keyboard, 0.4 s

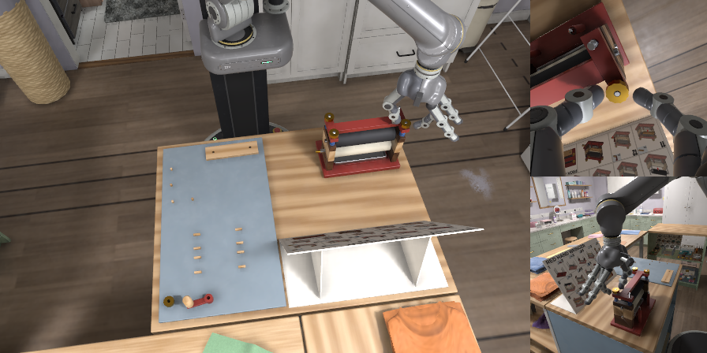R 356 852 725, 0 100 -1, 93 -1 -35, 33, tips 0 -29 176, 30 125 157, 0 27 178, -30 122 159. Base. Camera 1055, -3 84 54, 100 4 0

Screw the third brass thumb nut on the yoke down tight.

> d1 w2 q46
